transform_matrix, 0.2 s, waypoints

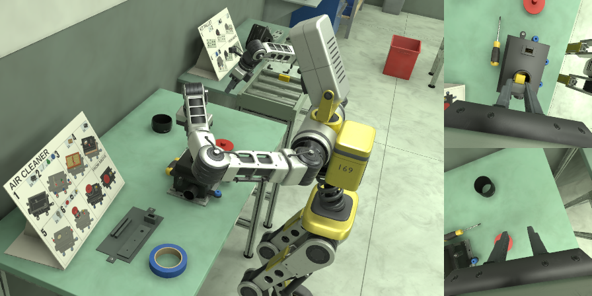R 462 -267 220, 40 -4 -91, -8 -100 0, 39. L 431 141 207, 0 -23 -97, -100 -2 0, 25. Base. Camera -61 1363 1075, 25 -79 -56, -92 -38 11
right matrix: 0.912 -0.079 0.404 0.462 -0.071 -0.997 -0.036 -0.267 0.405 0.004 -0.914 0.220; gripper: 0.039
left matrix: 0.017 -1.000 0.004 0.431 -0.972 -0.017 -0.233 0.141 0.233 0.000 -0.972 0.207; gripper: 0.025
base: 0.000 0.000 0.000

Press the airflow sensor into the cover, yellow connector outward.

right matrix: 0.911 -0.079 0.404 0.462 -0.071 -0.997 -0.035 -0.267 0.405 0.004 -0.914 0.219
left matrix: 0.009 -1.000 0.004 0.422 -0.971 -0.009 -0.239 0.083 0.239 -0.002 -0.971 0.207; gripper: 0.015
